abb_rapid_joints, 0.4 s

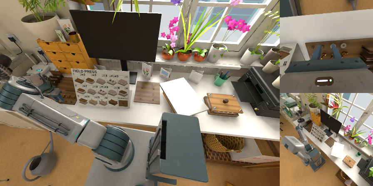R joints 9 65 -33 67 36 58 40, 640 -287 61, -1 0 -100, 100 7 -1, 36. Torso joints 505. Base. Head -80 53. Camera -63 77 773, 10 -60 -80, -99 -17 0
MoveAbsJ [9.4,65.4,-32.9,67.3,35.6,57.7,40.2], vmax, fine, tool0;
g_MoveTo 36.0;
Set_torso [504.6];
Set_base [0.0,0.0,0.0];
Set_head [-80.2,52.7];

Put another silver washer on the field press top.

MoveAbsJ [11.5,69.9,-32.7,58.3,35.5,60.6,42.7], vmax, fine, tool0;
Set_base [0.2,0.0,0.0];
